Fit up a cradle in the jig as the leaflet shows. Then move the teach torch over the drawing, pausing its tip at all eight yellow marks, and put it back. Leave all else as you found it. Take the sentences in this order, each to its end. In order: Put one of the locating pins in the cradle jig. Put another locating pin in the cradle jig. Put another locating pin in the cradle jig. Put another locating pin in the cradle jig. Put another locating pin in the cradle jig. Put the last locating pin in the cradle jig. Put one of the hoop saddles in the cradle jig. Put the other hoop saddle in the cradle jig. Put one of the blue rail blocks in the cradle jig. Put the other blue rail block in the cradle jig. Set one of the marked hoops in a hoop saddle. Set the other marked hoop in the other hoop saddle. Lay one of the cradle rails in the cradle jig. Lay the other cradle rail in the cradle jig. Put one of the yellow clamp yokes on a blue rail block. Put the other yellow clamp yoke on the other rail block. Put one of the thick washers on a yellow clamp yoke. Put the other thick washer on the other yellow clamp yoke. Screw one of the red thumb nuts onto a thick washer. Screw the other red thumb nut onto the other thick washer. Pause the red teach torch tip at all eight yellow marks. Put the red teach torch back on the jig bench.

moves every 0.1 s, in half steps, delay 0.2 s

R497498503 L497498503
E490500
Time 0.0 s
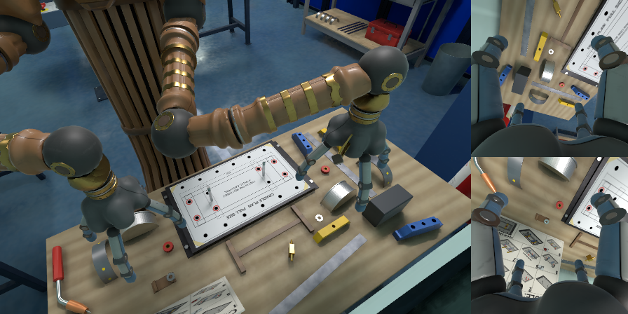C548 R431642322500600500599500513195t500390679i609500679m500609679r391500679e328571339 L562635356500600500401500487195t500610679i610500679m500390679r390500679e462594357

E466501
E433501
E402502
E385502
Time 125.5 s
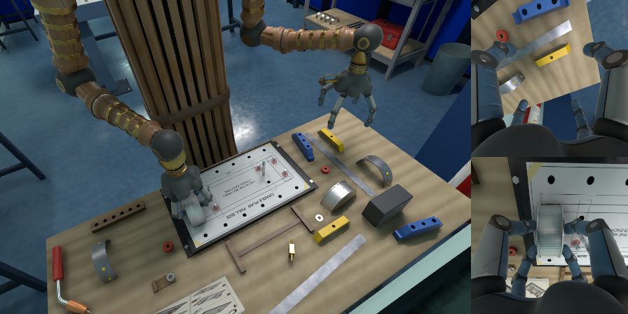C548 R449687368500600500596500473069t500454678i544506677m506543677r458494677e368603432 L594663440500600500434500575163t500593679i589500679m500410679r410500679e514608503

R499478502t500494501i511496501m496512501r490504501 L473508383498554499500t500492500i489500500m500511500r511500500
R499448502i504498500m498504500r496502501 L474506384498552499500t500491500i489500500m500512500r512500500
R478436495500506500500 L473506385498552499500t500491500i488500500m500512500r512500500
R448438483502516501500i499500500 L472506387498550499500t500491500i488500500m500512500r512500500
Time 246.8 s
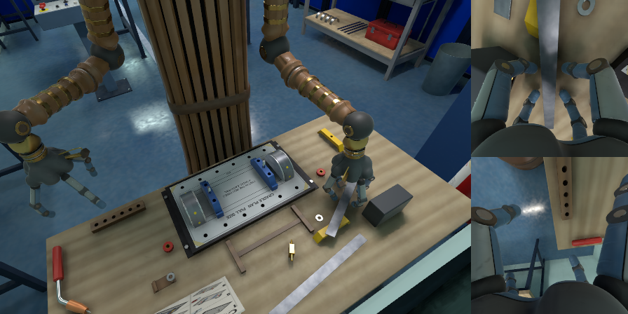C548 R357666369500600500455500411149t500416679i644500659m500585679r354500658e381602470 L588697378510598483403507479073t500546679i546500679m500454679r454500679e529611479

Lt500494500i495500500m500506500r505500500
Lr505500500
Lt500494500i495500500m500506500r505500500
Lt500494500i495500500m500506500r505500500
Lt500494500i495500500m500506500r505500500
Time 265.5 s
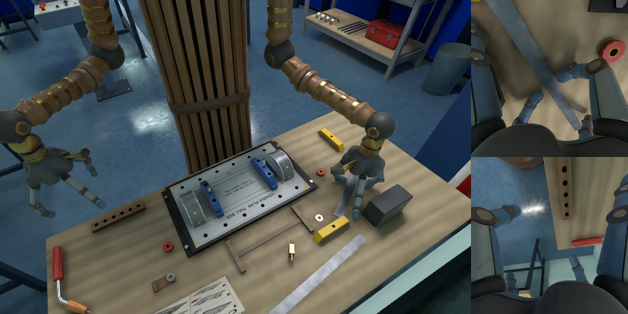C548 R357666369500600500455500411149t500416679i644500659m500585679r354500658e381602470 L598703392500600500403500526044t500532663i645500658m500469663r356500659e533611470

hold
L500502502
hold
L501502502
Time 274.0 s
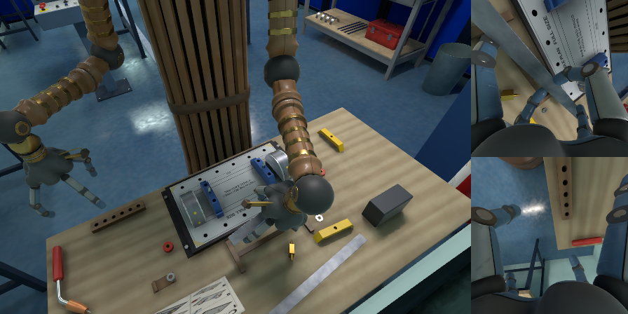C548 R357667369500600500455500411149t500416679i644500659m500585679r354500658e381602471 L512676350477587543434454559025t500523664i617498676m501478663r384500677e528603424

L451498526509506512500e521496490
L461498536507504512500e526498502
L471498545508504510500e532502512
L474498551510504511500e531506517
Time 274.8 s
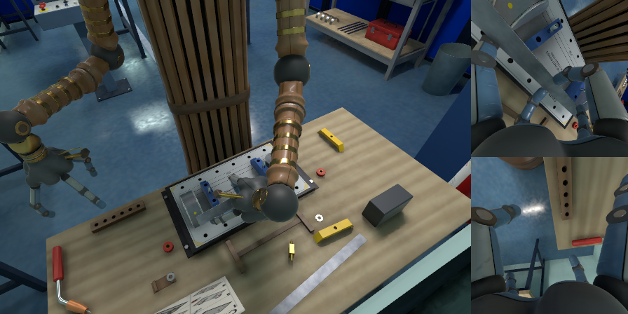C548 R357667369500600500455500411149t500416679i644500659m500585679r354500658e381602471 L494675366470576557447437557025t500523664i617498676m501478663r384500677e537604427

L495520511t500483486m498520485
hold
hold
hold
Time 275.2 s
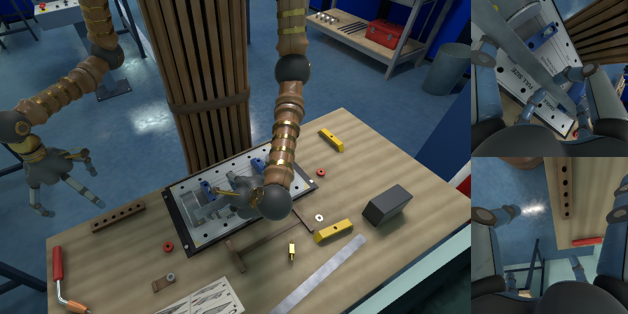C548 R357667369500600500455500411149t500416679i644500659m500585679r354500658e381602470 L492680369468574559449434556025t500522664i617498676m501478663r384500677e538604428

L501498504
hold
hold
L503498505
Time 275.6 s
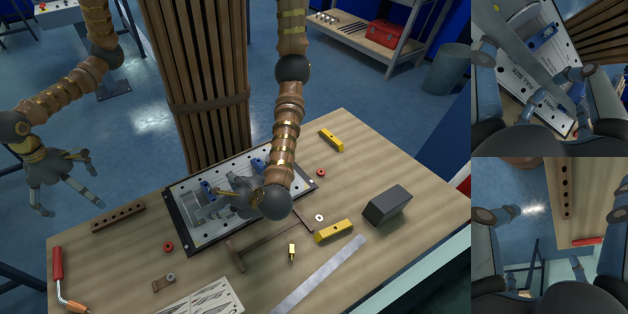C548 R357667369500600500455500411149t500416679i644500659m500585679r354500658e381602471 L492680369468574558449434556025t500522664i617498676m501478663r384500677e538604428

hold
L501498502
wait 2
L501498502500502498500
L502500500504508493500
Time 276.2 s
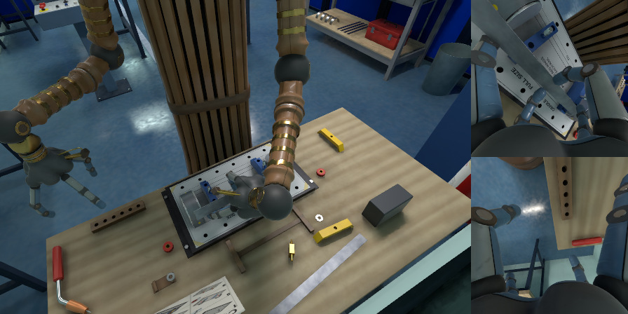C548 R357667369500600500455500411149t500416679i644500659m500585679r354500658e381602470 L492680370468574558449434556025t500522664i617498676m501478663r384500677e537604428

L500500500507512489500
L500500500505512487500
L500502500505510489500
L501506504
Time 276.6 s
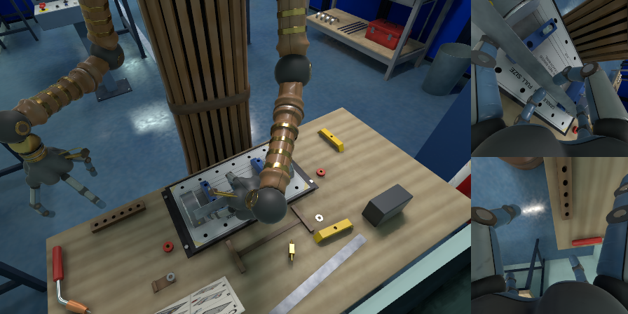C548 R357666369500600500455500411149t500416679i644500659m500585679r354500658e381602470 L492680370474574562449435556025t500522664i617498676m501478663r384500677e537603424

L500508508
L500508508
L499508506
L499508506
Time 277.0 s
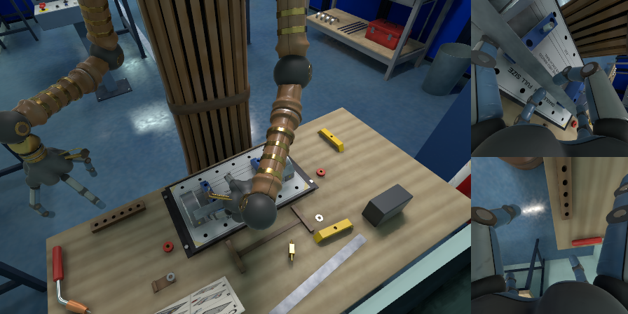C548 R357667369500600500455500411149t500416679i644500659m500585679r354500658e381602471 L492682370481574565448436557025t500522664i617498676m501478663r384500677e536601421

L499506506
L498506508m496521484
L500506508
L500506508
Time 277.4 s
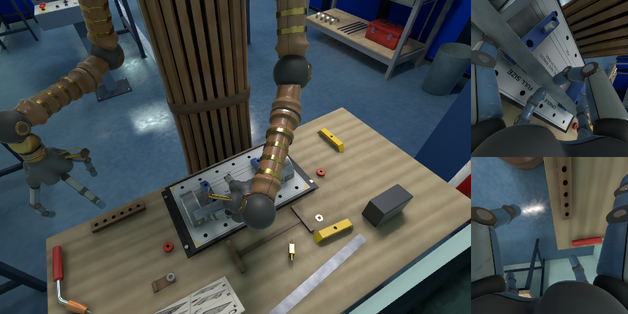C548 R357667369500600500455500411149t500416679i644500659m500585679r354500658e381602471 L491684371480574565448436557025t500522664i617498676m501478663r384500677e536601421

L501506506
L501508506
L501508506
L499506506
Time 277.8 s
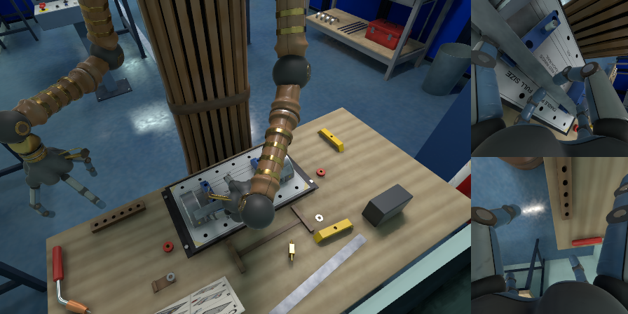C548 R357666369500600500455500411149t500416679i644500659m500585679r354500658e381602471 L491686372480574565448436557025t500522664i617498676m501478663r384500677e535602422

L501498502
L501496502
hold
hold
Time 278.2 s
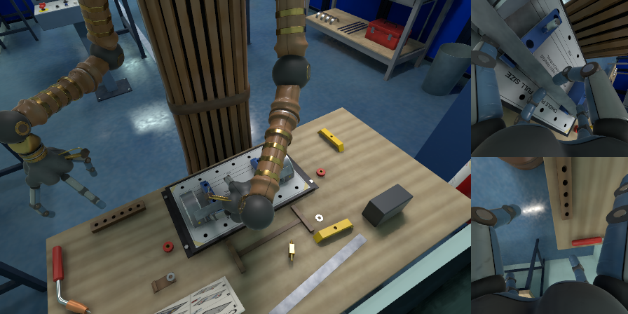C548 R357667369500600500455500411149t500416679i644500659m500585679r354500658e381602471 L491687373481574565448436557025t500522663i617497676m501477663r384500677e535602421

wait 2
L501500502t501485488m497519486
Lt500493495i499501501m498509495
Lt500501500i500501500m500500501
L501498504i500501500m500499500
Lt500502500i499500500m500498499
Lt500503500i502500499m500498498r498500499
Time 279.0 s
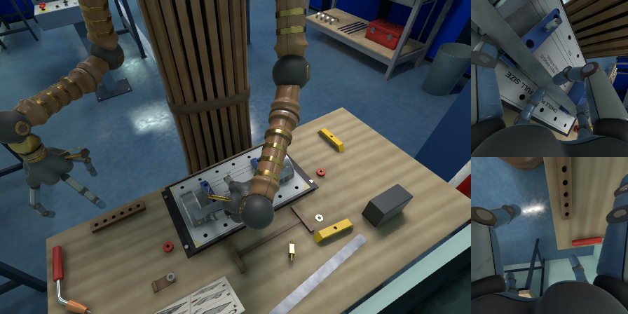C548 R357667369500600500455500411149t500416679i644500659m500585679r354500658e381602471 L491687373481574565448436557027t500523663i617498676m501476665r384500677e535602422

Lt500506500i508501496m500495500r491500496
Li514502493m499495500r484500491
Li519503489r483500490
Li521504486r484500489
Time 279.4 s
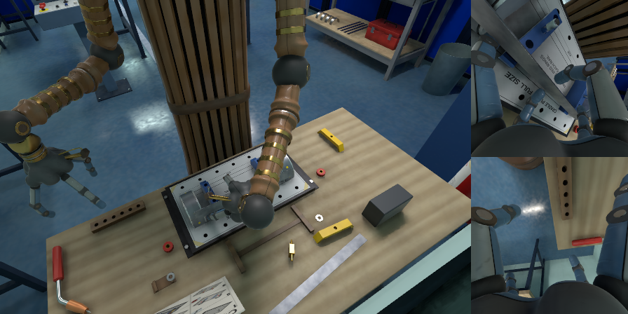C548 R357667369500600500455500411149t500416679i644500659m500585679r354500658e381602471 L491687373481574565448436557036t500528663i624497672m501472663r375500673e535602422

Li522504484r488500491
L499488494i523504483r490500493
L499474485i524504481
L501464480i525504479r496500497
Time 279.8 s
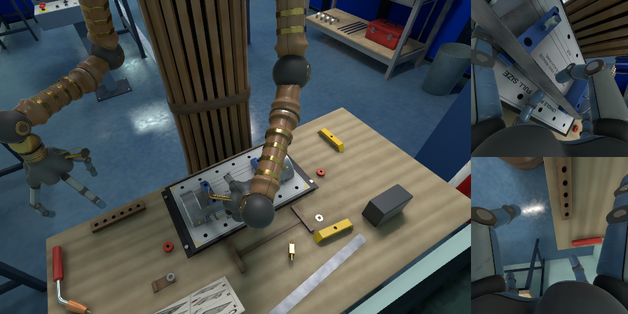C548 R357666369500600500455500411149t500416679i644500659m500585679r354500658e381602470 L492687373481573565447436557039t500529663i629498670m500471663r360500662e535602422

L501460478i527504477
L503474486i510500490
Li496498504
L503498503i494498507
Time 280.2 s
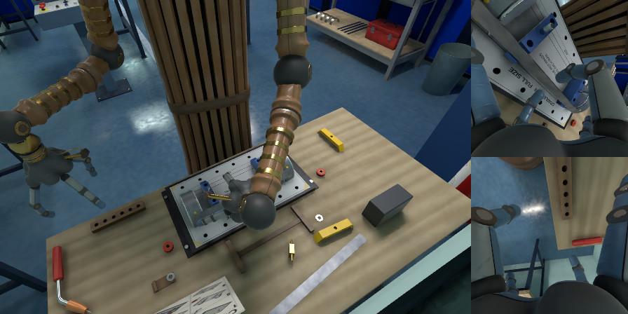C548 R357667369500600500455500411149t500416679i644500659m500585679r354500658e381602470 L492680369481574565448437557039t500529663i654502650m500471663r354500657e536601420

hold
Li498500502
L501498502i499500501
L507498497496500501500t500503500m500498500
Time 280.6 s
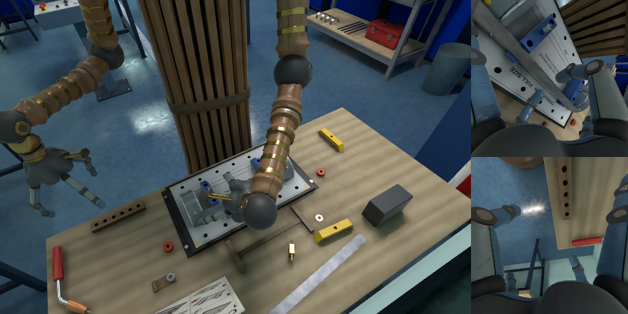C548 R357666369500600500455500411149t500416679i644500659m500585679r354500658e381602471 L492680369481574565448436557039t500529663i647500657m500471663r354500657e536601420

L521500480485502503500
L537502463474504504500i501500499m500498500
L548502454464504504500
L554502445460506503500
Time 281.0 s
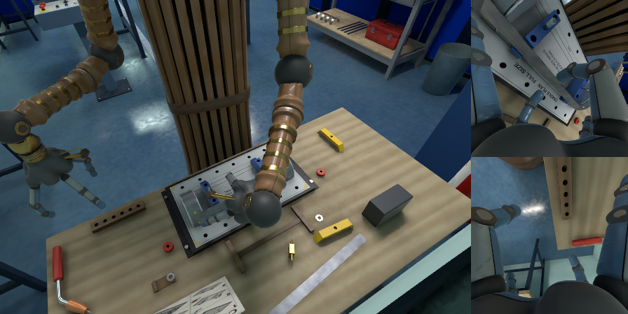C548 R357667369500600500455500411149t500416679i644500659m500585679r354500658e381602471 L496680364480580557450442564044t500532663i644500659m500469663r354500657e538602422

L560502438467508499500
L565502431477510495500
L568504421484512490500
L570506420484514490500
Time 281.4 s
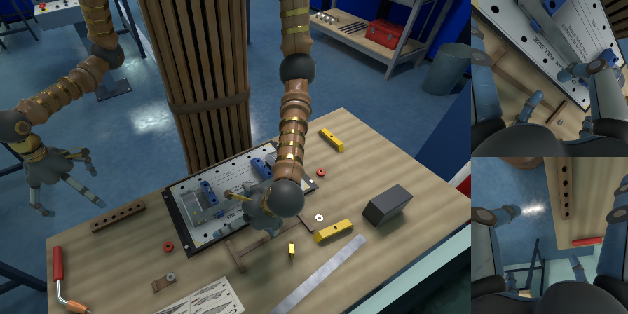C548 R357666369500600500455500411149t500416679i644500659m500585679r354500658e381602470 L509681349483591537455459579044t500532663i644500659m500468663r354500657e542602424

L570506422478514491500
L571506424471514491500e529484480
L573504425469514493500
L573504425469512493500
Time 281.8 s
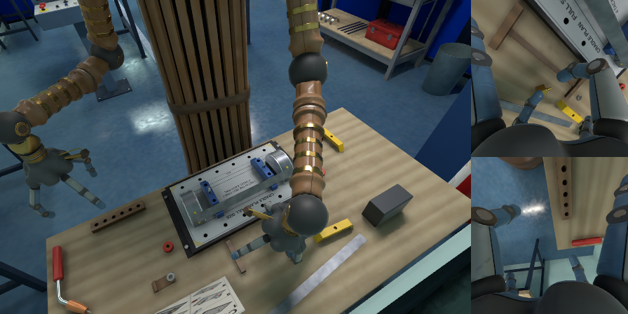C548 R357667369500600500455500411149t500416679i644500659m500585679r354500658e381602471 L525683330492597525461474589044t500532663i644500659m500468663r354500657e548597415

L566508429471512493500
L561508434475510494500
L549506448482506496500
L537502463488504497500
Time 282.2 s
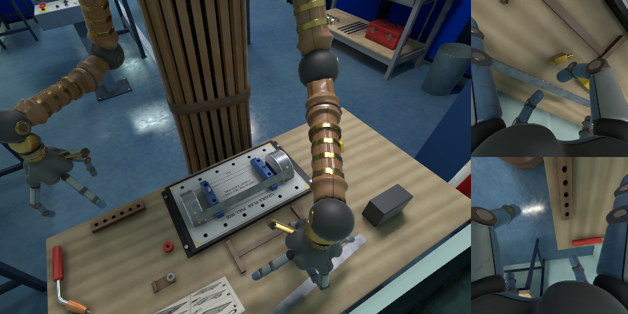C548 R357666369500600500455500411149t500416679i644500659m500585679r354500658e381602471 L540685313498600505469494595044t500532663i644500659m500468663r354500657e552594411

L518500484492502498500
hold
hold
hold
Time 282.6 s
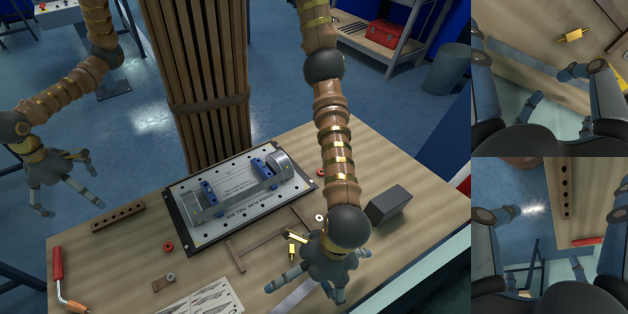C548 R357667369500600500455500411149t500416679i644500659m500585679r354500658e381602471 L545686308499600500471500596044t500532663i644500659m500468663r354500657e554593410

L500520500
L500542498
L500552498
L500554500
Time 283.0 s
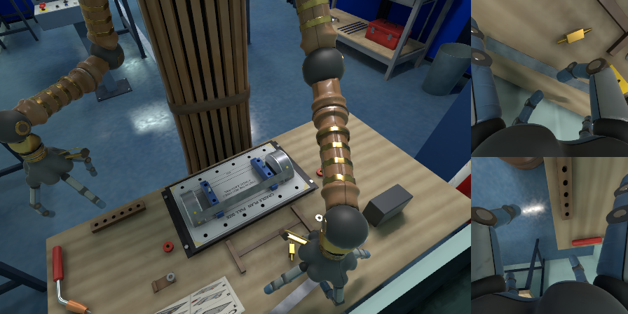C548 R357666369500600500455500411149t500416679i644500659m500585679r354500658e381602471 L545691308500600500471500596044t500532663i644500659m500468663r354500657e553592408

L501548504
L501534504498498500500
L501516502
hold
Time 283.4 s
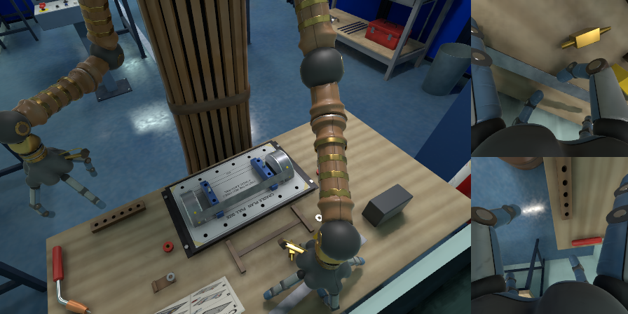C548 R357667369500600500455500411149t500416679i644500659m500585679r354500658e381602471 L545701307500600500470500596044t500532663i644500659m500468663r354500657e550589403

hold
L501500504
hold
hold
